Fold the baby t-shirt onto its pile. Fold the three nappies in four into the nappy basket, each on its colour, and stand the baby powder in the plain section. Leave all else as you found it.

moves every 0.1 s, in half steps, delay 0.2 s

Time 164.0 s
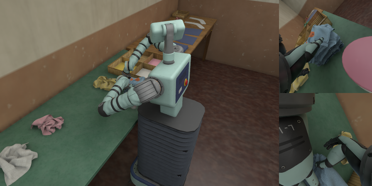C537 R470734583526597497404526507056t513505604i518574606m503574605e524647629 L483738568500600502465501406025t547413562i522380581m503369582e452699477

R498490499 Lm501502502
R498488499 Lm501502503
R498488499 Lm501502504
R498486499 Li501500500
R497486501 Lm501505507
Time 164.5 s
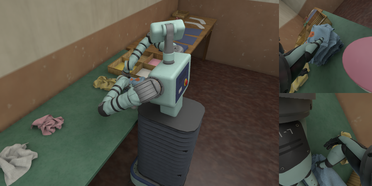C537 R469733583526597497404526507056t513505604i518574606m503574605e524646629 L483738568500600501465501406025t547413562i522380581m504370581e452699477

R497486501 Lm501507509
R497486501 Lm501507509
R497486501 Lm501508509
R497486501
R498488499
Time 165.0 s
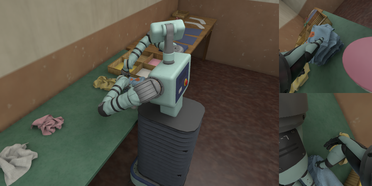C537 R468730583526597497404526507056t513505604i518574606m503574605e525644629 L483738568500600502466501406025t547413562i523379581m504370584e452699477

R498488499 Li499500500m501507508
R498488499
R497488501
R499488502 Lm501508508
R499486502 Lm501507507
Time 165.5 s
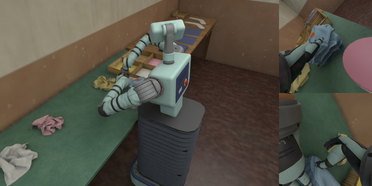C537 R467727583526597497404526507056t513505604i518574606m503574605e525642629 L483738569500600502466502406025t547413562i522379581m504370585e452699477

R497486501
R497488501 Lm501508507
R497488501
R497486501
R498486499
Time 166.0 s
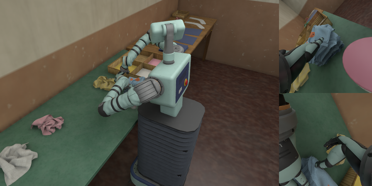C537 R466724584526597497404526507056t513505604i518574606m503574605e525640629 L483738569500600502466502406025t547413562i522379581m504371585e452699476

R498486499
R497486501
R497486501 Lm501507508
R497486501
R497486501
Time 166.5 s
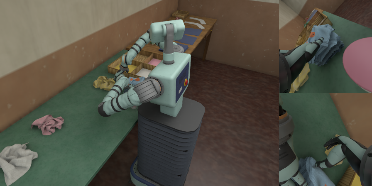C537 R465721584526597497404526507056t513505604i518574606m503574605e525639629 L483738569500600502466502406025t547413562i522379581m504371585e452699477

R497488501
R497488501 Lm501508508
R498486499
R497486498
R497490498 Lm501508508
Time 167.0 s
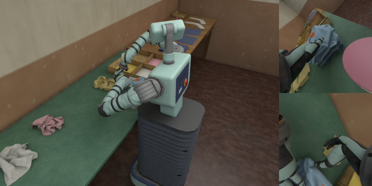C537 R464718585526597497404526507056t513505604i518574606m503574605e526637629 L483738569500600502466502406025t547413562i522379581m504371585e452699477

R498494499
hold
hold
L500488493
L498472489494498501500
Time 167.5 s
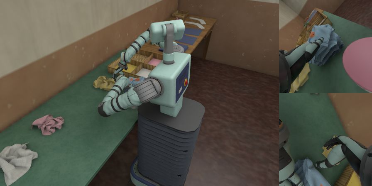C537 R464717585526597497404526507056t513505604i518574606m503574605e525636628 L483738569500600502466502406025t547413562i522379581m504371586e452699477

L497458483494498501500
L493450478494500501500m500501501
L485452473497498501500m499495495
L475458469m499493493
L463462465498496499500
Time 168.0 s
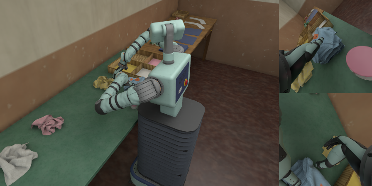C537 R464717585526597497404526507056t513505604i518574606m503574605e525636628 L482729565499600499466499406021t547413562i522379581m505378593e448694476

L452462467
L449466472500496500500
L449470479499496502500m500499499
L452470489499496502500
L452468499500494500500
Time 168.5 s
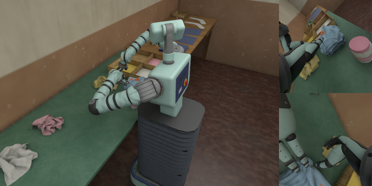C537 R463717585526597497404526507056t513505604i518574606m503574605e526636628 L470719557500600499470499405024t547413562i522379581m504372586e441686466

L454470503500494500500
L457470507500492500500
L453470509500492500500e494484505
L447472510500492500500e495486507
L444472510500492500500e494482508
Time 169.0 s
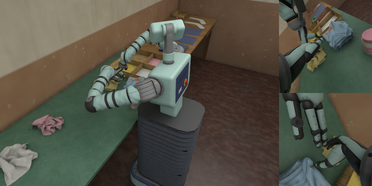C537 R463717585526597497404526507056t513505604i518574606m503574605e526636628 L457712557500600499476499403025t547413562i522379581m504371585e438679464

L446472512499492502500e495482511
L457478509501492503500e495486511
L471484507
L486490503500498500500
hold
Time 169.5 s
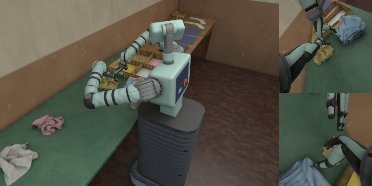C537 R463717585526597497404526507056t513505604i518574606m503574605e526636628 L443706560500600498482498402025t547413562i522379581m504371585e436674466

hold
hold
Lt509507504i500504505m500502502
Lt519528518i498510511m500511510
Lt512553532i497523519m500521515
Lt485574538i496524517m500532516
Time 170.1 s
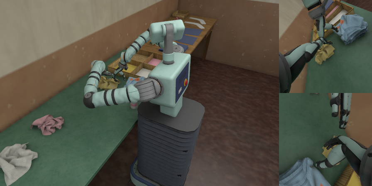C537 R464717585526597497404526507056t513505604i518574606m503574605e526636629 L441705560500600498483498401025t548413563i522380582m504371586e436673466

Lt452576527m500530511
Li498513506
Lt467529501
Lt489513498
Lt495505498i500502501
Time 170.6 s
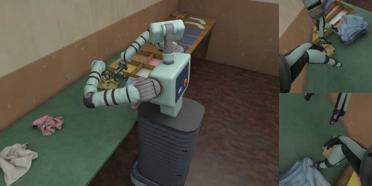C537 R463717585526597497404526507056t513505604i518574606m503574605e526636629 L441705560500600498483498401079t527498606i518406602m504408605e436673466

R504496501
R513494506501502503500
R524494514501506506500 Lt499501500
R539492522501508506500
R547492527502508508500
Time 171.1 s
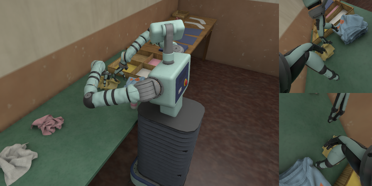C537 R464717586525597497404525508056t513505604i518574606m503574605e527636629 L441705560500600498483498401081t513510603i518411604m504410605e436673466

R550494529502510511500
R553496529502510508500
R551496528502510508500
R550496527502510508500
R550496527502510508500
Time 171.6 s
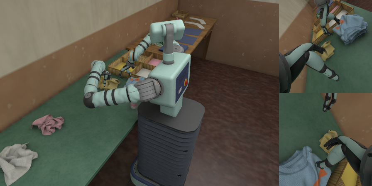C537 R476716593516599497403517516056t513505604i518574606m503574605e542635636 L441705560500600498483498401081t513511603i518411604m504410605e436673466

R548496528502510508500e560496507
R547500527503508507500
R548506526503508507500
R548512526503508507500
R548516526503506507500
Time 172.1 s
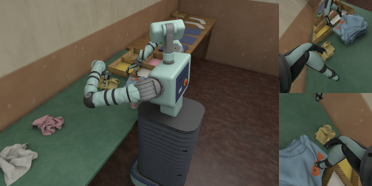C537 R489715601508600497404508525056t513505604i518574606m503574605e559635639 L441705560500600498483498401081t513511603i518411604m504410605e436673466

R547518523501506506500
R546520522502506504500
R537516513502506504500
R527510506
R513504502502502501500
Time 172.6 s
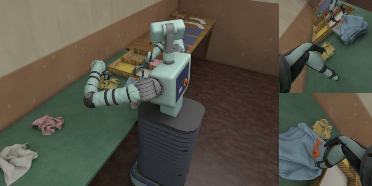C537 R502721609502600498405502532056t513505604i518574606m503574605e575637638 L442705560500600498483498401081t513511603i518411604m504410605e436673466

hold
hold
R502498497
R502502497
R499508497
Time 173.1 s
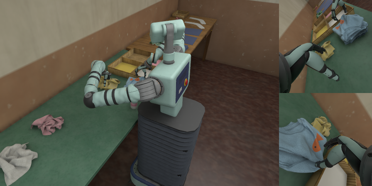C537 R505722610500600499406500534056t513505604i518574606m503574605e578638638 L441705560500600498483498401081t513511603i518411604m504410605e436673466

R499510497
R501508498
R501508498
R499508497
R502508497
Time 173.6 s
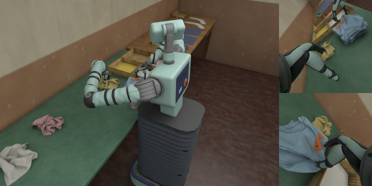C537 R505725610500600499406500534056t513505604i518574606m503574605e577639638 L441705560500600498483498401081t513511603i518411604m504410605e436673466

R502508497
R501508498
R501508498
R501508498
R501508498
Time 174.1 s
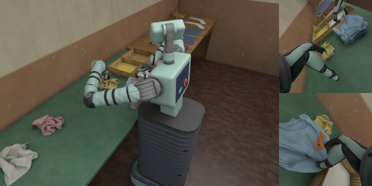C537 R505728610500600499406500534056t513505604i518574606m503574605e576641639 L441705560500600498483498401081t513511603i518411604m504410605e436673466

R502508497
R502508497
R499508497
R499508497
R501508498
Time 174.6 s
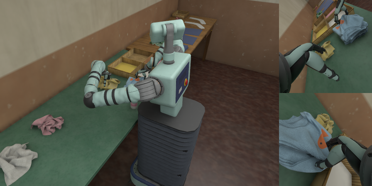C537 R505731610500600499406500534056t513505604i518574606m503574605e575643639 L441705560500600498483498401081t513511603i518411604m504410605e436673466

R501508498
R501508498
R501496498
Ri500501500
hold
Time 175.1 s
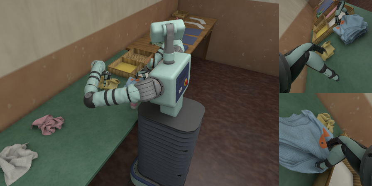C537 R505733610500600499406500534057t512504604i518574605m503574605e573645640 L442705560500600498483498401081t513511603i518411604m504410605e436673466

Rt501500501
hold
Ri499501500
hold
R501488498
R501474498t500501500i500499500m500499500
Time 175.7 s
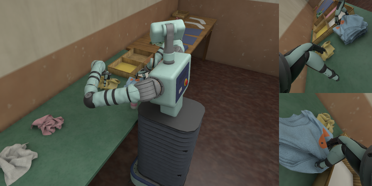C537 R505733610500600499406500534057t513505605i518574605m503574605e574644640 L442705560500600498483498401081t513511603i518411604m504410605e436673466

R499460497t500506500i500495500m500497500
R498448496t500511500i500492500m500496500
R494444498498500499500t500499500i500501500m500501501
R491446496498500496500m500502500e503466492
R486450493499500494500m500503500e486462495
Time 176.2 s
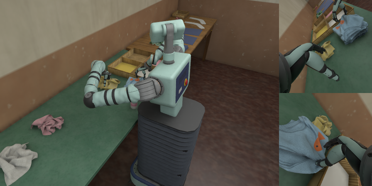C537 R504724610500600499406501534047t513511605i517569606m503571605e577640638 L441705560500600498483498401081t513511603i518411604m504410605e436673466

R476452489497500493500e478468497
R470454484497500493500
R466458482498498492500
R470464484
R476476489499500497500
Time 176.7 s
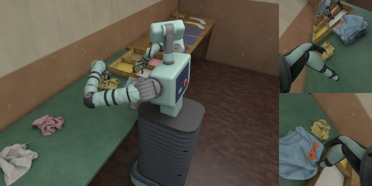C537 R499712607506600497406507533056t513505605i517574606m503574605e574631637 L441705560500600498483498401081t513511603i518411604m504410605e436674466

R488486492
hold
hold
hold
R492496504 L514498500500498500500t500495501i500508501m500505500
R480494511501502503500 L531498504t500489501i500514501m500511500
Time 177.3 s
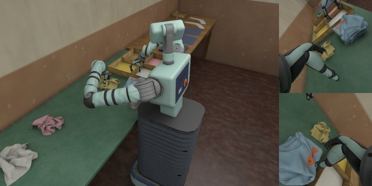C537 R494707606508600496406509533057t513505605i517574606m503574605e569629637 L441705560500600498483498401081t513511603i518411604m504410605e436673466

R473492515 L545498509502496501500t500488501i500514501m500512500
R468492519502504504500 L554498513503494499500t500487500i500512500m500512500
R465492520 L558498515503494499500t500488500i500512500m500512500
R465492520502502504500 L556498514500494500500t499487500i500511500m500512500
R466492518503502507500 L555498511500494500500t500487500i500511500m500512500
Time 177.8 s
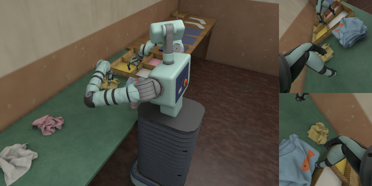C537 R488707609506600497406507535057t513505605i517574606m503574605e565629637 L450705563500600499486499401062t513499604i517426605m504422605e436674469

R467494516503504507500 L557500512503494499500t500490500i500505500m500511500
R468496512502504504500 L557502512503494499500t500497500i500504500m500505500
R466494511502504504500 L557504512501494498500t500497500m500504500
R467494509 L556502514501494498500i500503500m500501500
R469496506501502503500 L555502516502494501500t501490498i500508498m500504499
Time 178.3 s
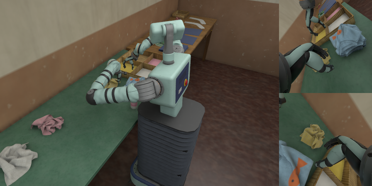C537 R479706615503600498407503537057t513505605i517574606m503574605e559630637 L466706567500600500492500400032t513483604i517439605m504439605e438675476

R469498503 L557504520502494501500t500499500i500501500m500501500e521512541
R469498503502502501500 L560510522500494500500i500498500e526516544
R471498504 L562514523500494500500
R472500502 L562516523500494500500
R471498500502502501500 L560518522501494498500
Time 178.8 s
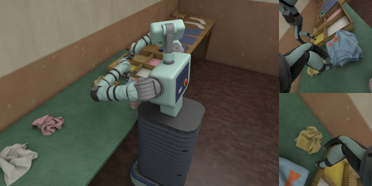C537 R469706617501600498408502539057t513505605i517574606m503574605e552630637 L481708573499600500498500400025t513480604i517443605m504441605e442677487

R471498497 L557522520503492499500
R470498494 L550524515502492501500
R471496497499502502500 L545526512500494500500
R471498500 L536528508500494500500
R470500499502502501500 L527530506500494500500
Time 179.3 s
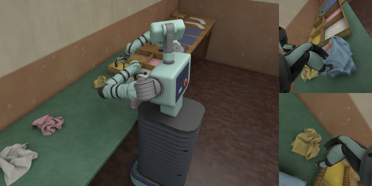C537 R461706617501600499409501540057t513505605i517574606m503574605e544631635 L496715580500600500505501400028t513481604i517440605m504441605e451682499

R468504497e465504491 L519538504
R470508499e466506489 L514546500e508518498
R474508499 L508540498e513524492
R482506498 L504526501
R493502495 L504514498
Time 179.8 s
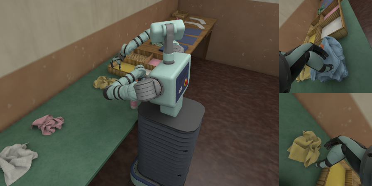C537 R452708618501600499409501542057t513505605i517574606m503574605e536632633 L503725582500600500509500400028t513481604i517440605m504441605e456687502

hold
R501496498
hold
hold
hold
hold
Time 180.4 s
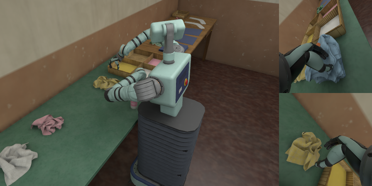C537 R450709618500600499409501542057t513505605i517574606m503574605e534633632 L504730582500600500509500400028t513481604i517440605m504441605e458690501

L501498498
L501500498
hold
hold
L499500497
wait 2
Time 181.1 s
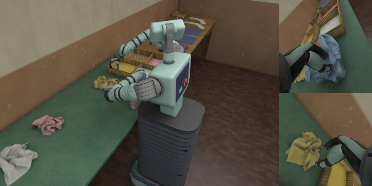C537 R450709618500600499409501542057t513505605i517574606m503574605e534633632 L504730582500600500509500400028t513481604i517440605m504441605e458691501

L502498497
L502500497
hold
L501500498
hold
hold
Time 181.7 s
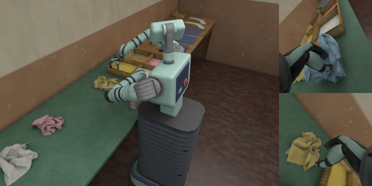C537 R450709618500600499409501542057t513505605i517574606m503574605e534633632 L504731582500600500509500400028t513481604i517440605m504441605e458691501

hold
Lt500495500i500505500m500505500
L499498497
Lt500495500
Lt500495500i500505500m500505500
L502500497i500505500m500505500
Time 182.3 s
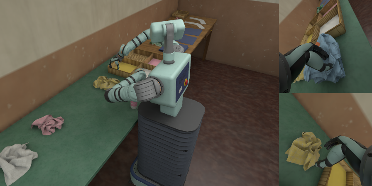C537 R450709618500600499409501542057t513505605i517574606m503574605e534633632 L504731582500600500509500400021t513478604i517444605m504445605e458691501

Lt500496500i500505500
L501500498t500496500i500505500m500505500
Lt500496500i500505500m500505500
Lt500495500i500506500m500505500
L501500496t500495500i500506500m500505500
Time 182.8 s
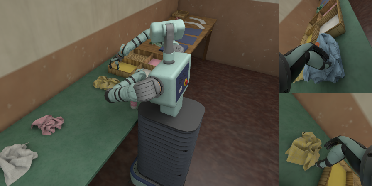C537 R450709618500600499409501542057t513505605i517574606m503574605e534633632 L504732582500600500509500400009t513472605i517450606m504451605e458691501

Lt500495500i500506500m500505500
Lt500495500i500507499m500505500
L501500498t500495500i500507498m500505500
Lt500495500m500505500
Lt500493499
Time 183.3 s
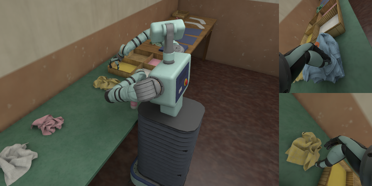C537 R450709618500600499409501542057t513505605i517574606m503574605e534633632 L504732582500600500509500400000t513466605i518457606m504458606e458692500

Lt500494498m500502499
L499500497t501489497i499507498m500503498
Lt501486495i499509496m500504497
L502500497
L502500497
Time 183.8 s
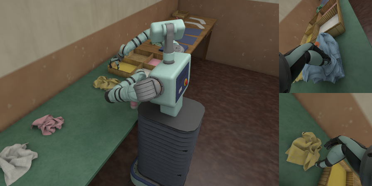C537 R450709618500600499409501542057t513505605i517574606m503574605e534633632 L504733582500600500509500400000t513465605i518459605m504461606e459692500

Li498508497
hold
hold
hold
hold
hold
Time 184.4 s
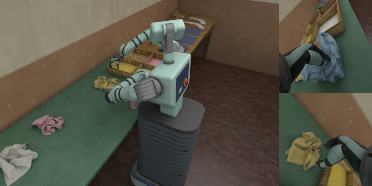C537 R450709618500600499409501542057t513505605i517574606m503574605e534633632 L504733582500600500509500400000t511464605i518459605m503461605e459692500

L499500497
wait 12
L501490496
L501484496
L501478496502500501500
L500476493
L502482489
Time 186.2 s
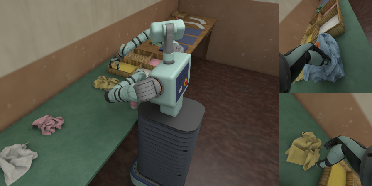C537 R450709618500600499409501542057t513505605i517574606m503574605e534633632 L504731582500600500509500400000t512464605i518459605m503462605e458692500

L503490488
L504494483
L505498479
L503502478t501499499i500499500m500497500
L502504479
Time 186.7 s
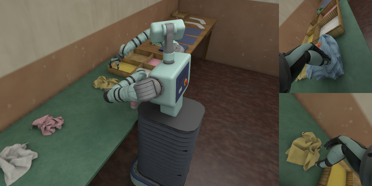C537 R450709618500600499409501542057t513505605i517574606m503574605e534633632 L504728579499600501509501400000t512464605i518459605m503462605e457691499

L503508485
L502512489t501495499i500502500m500499500
L502512494t501492498i500503499m500501500
L501510496t502487496i499509497m500506499
hold
